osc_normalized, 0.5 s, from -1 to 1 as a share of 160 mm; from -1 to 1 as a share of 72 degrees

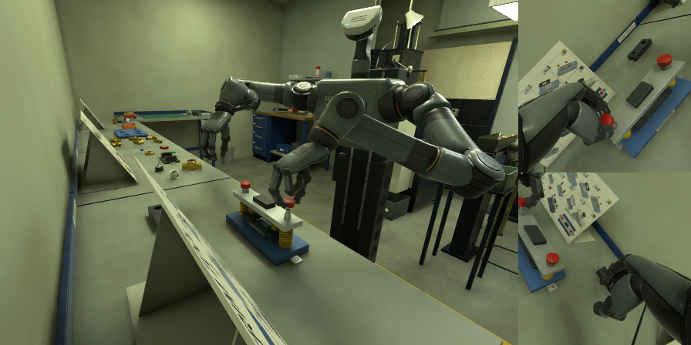R 562 -178 1037, 1 0 -100, 96 27 1, 35, tips 16 21 124, 26 73 125, 6 73 124, -13 40 67. L 584 143 999, 0 0 -100, -91 41 0, 20, tips 17 -30 123, 25 -66 124, 6 -66 124, -13 -42 56. Base. Camera 998 480 1232, -65 -69 -31, -73 68 2

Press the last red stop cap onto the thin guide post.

[0.000, 0.000, 0.000, 0.000, 0.000, 0.000, 0.27, 0.000, 0.000, 0.000, 0.000, 0.000, 0.000, 0.000, 0.000, 0.000, 0.000, 0.000, 0.000, 0.022, 0.007, -0.044, 0.000, 0.000, 0.000, 0.90, 0.000, 0.000, 0.000, 0.000, 0.000, 0.000, 0.000, 0.000, 0.000, 0.000, 0.000, 0.000, 0.000, 0.000, 0.000]
